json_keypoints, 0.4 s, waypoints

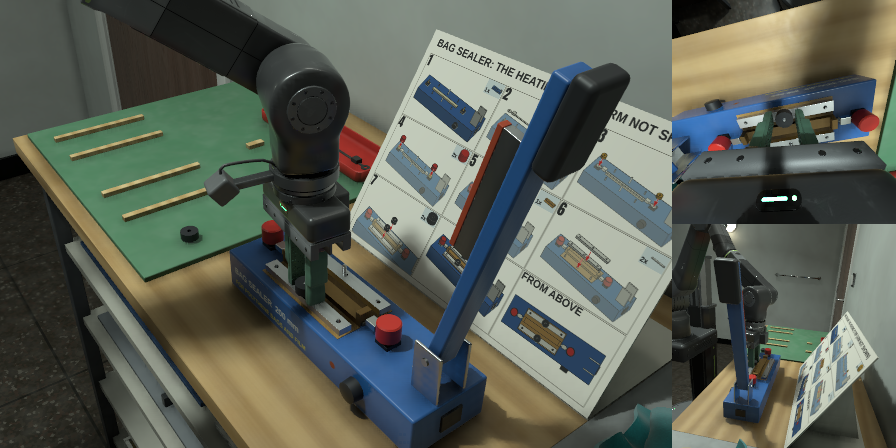R 273 506 78, 0 0 -100, -100 4 0, 31. Base. Camera 816 198 571, -70 45 -55, 53 85 1
{"arm": {"points": [273.5, 505.6, 198.2, 298.7, 504.5, 78.1, 247.5, 506.7, 78.2]}, "base": [0.0, 0.0, 0.000]}

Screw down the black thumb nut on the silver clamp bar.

{"arm": {"points": [273.2, 504.8, 197.7, 295.4, 518.2, 77.8, 251.1, 492.5, 77.7]}}
